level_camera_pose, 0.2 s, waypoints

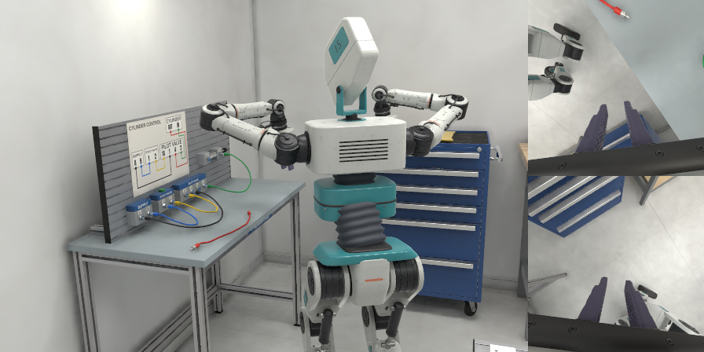R 515 413 2158, 16 98 8, 46 0 -89, 34. L 81 443 2098, 17 98 14, -65 0 76, 33. Base. Camera 621, -1 22 97, 100 4 0
R629603790516598508546500411034 L520611775517598514435500576033 B500500500

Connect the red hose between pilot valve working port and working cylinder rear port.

L520611775516598514435500576033 B522501571
